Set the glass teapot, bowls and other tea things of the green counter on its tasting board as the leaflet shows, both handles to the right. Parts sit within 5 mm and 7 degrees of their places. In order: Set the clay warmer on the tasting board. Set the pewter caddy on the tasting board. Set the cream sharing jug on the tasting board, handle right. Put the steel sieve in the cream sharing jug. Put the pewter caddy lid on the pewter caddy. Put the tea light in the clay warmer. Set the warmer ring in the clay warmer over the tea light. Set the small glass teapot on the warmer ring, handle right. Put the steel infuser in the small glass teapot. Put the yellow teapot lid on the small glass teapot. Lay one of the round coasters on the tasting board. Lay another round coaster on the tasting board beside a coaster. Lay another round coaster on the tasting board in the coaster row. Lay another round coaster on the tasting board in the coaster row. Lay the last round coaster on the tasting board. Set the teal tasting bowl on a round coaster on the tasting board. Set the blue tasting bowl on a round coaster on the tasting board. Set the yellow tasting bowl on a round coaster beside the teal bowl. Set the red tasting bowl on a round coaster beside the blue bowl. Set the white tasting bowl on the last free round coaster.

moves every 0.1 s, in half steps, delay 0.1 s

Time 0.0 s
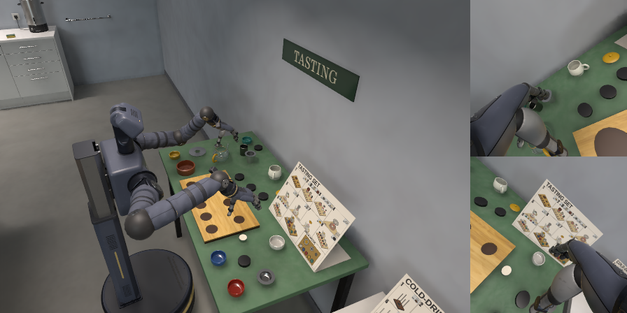C534 R511731499500600500589500545096t515488623i521606624m504606625r487607622l472604602e429686434 L492736636500600500411500454096t515512623i521394624m504394625r487393622l472396602e423743659

hold
R500496500 L500496500
R500488500e500488500 L500488500e500488500
R500476500e500474500 L500476500e500476500
R498464501e500464500 L500464500e500464500
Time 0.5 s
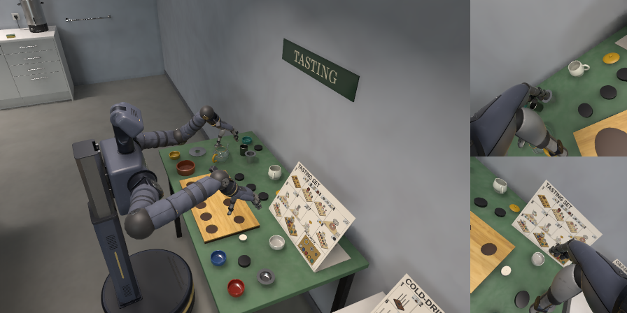C534 R511728499500600500589500545096t515488623i521606624m504606625r487607622l472604602e429683434 L492733636500600500411500454096t515512623i521394624m504394625r487393622l472396602e423740659

R498454501e500460500 L498454501e502458499
R498448501e500458500 L497448499e504452498
R500450500e500458500 L500452500e502454499
R500456500e500458500 L500456500e500456500
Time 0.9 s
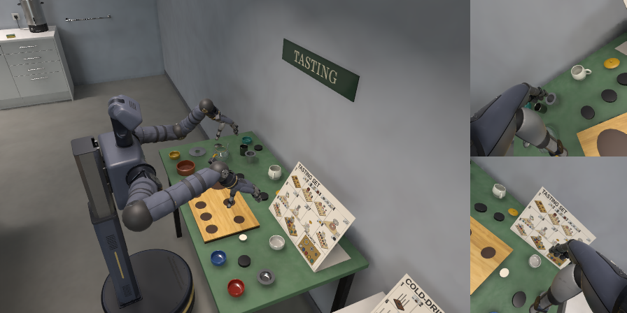C534 R510717499500600500589500545096t515488623i521606624m504606625r487607622l472604602e429674434 L492723636500600500411500454096t515512623i521394624m504394625r487393622l472396602e423730659

R500460500e500458500 L500458500e500458500
R500460500e500458500 L500458500e500458500
R500458500e500458500 L500458500e500458500
R500460500e500458500 L500462500e498460501
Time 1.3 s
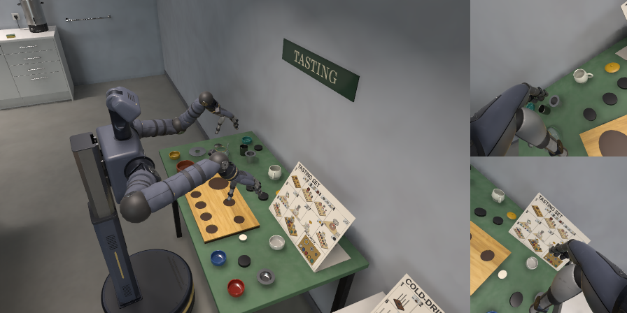C534 R511708499500600500589500545096t515488623i521606624m504606625r487607622l472604602e430665434 L492714636500600500411500454096t515512623i521394624m504394625r487393622l472396602e423721659

R500460500e500458500 L500462500e498460501
R500456500e500458500 L498458501e500458500
R500456500e500458500 L498456501e500458500
R500458500e500458500 L500456500e500458500
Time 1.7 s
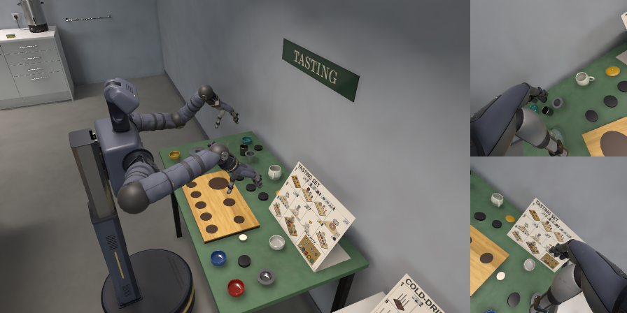C534 R511699499500600500589500545096t515488623i521606624m504606625r487607622l472604602e430656434 L492705636500600500411500454096t515512623i521394624m504394625r487393622l472396602e423712659

R498460501e500460500 L500460500e500458500
R500460500e500460500 L500460500e500460500
R500462500e500460500 L500462500e500462500
R500466500e500460500 L500466500e498464501
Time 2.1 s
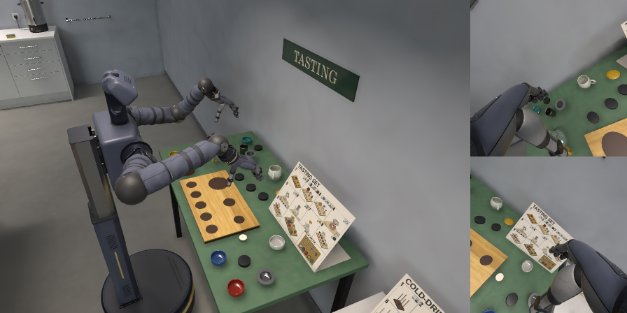C534 R511690499500600500589500545096t515488623i521606624m504606625r487607622l472604602e430647434 L492696636500600500411500454096t515512623i521394624m504394625r487393622l472396602e423703659

R498474501e499462498 L500474500e496470502
R498484501e499478498 L500484500
Re500492500
hold
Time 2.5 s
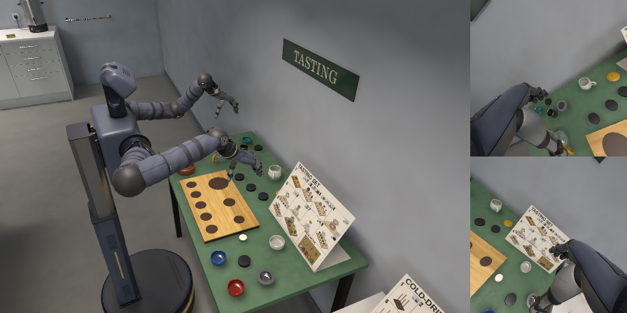C534 R510687499500600500589500545096t515488623i521606624m504606625r487607622l472604602e429642434 L492692636500600500411500454096t515512623i521394624m504394625r487393622l472396602e423699659

hold
hold
hold
L482520503500502500500e477506522
R500500500 L464544506e452510546
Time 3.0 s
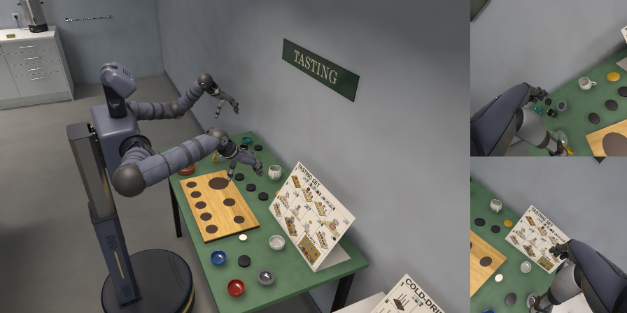C534 R510687499500600500589500545096t515488623i521606624m504606625r487607622l472604602e429642434 L492693636500600500411500455096t515512623i521394624m504394625r487393622l472396602e421699661

L447564513500504500500e428514562
L439576514e413510568
L433584515498506501500e408516559
L432584513498506501500e409532542
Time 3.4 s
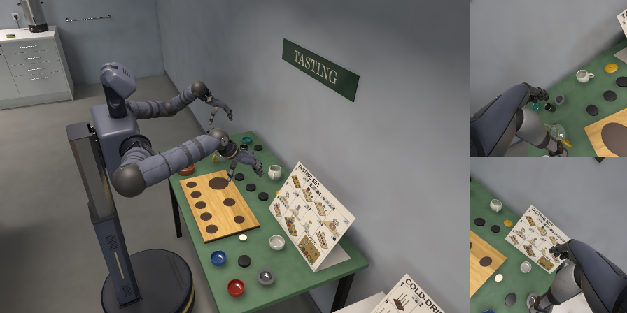C534 R511687499500600500589500545096t515488623i521606624m504606625r487607622l472604602e429642434 L480707638500600501410501457096t515512623i521394624m504394625r487393622l472396602e404702674

L433584510500506500500e410540528
L435582511500504500500
L434582514498504501500
L434582514498506501500
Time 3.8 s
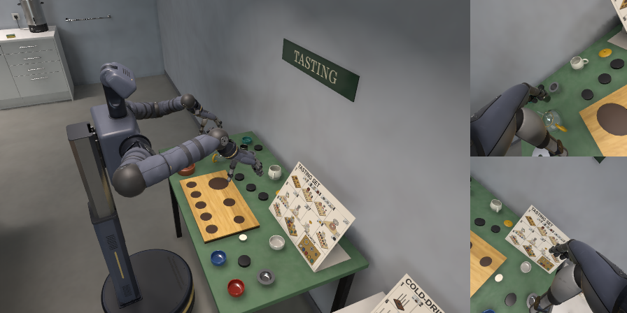C534 R511687499500600500589500545096t515488623i521606624m504606625r487607622l472604602e429642434 L466726641501600500408501461096t515512623i521394624m504394625r487393622l472396602e383710680

L432584513501506502500
L434584512501506502500e396516506
L434584512500504500500
L434584512500504500500
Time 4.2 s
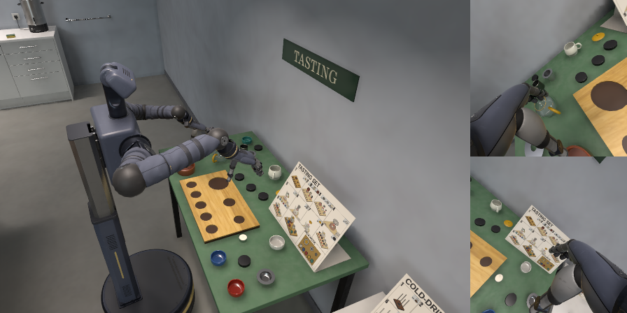C534 R510687499500600500589500545096t515488623i521606624m504606625r487607622l472604602e429642434 L451744644500600500406500465096t515512623i521394624m504394625r487393622l472396602e361713681

L434584512500506500500
L434582514500506500500
L434582514500504500500
L437580511500504500500
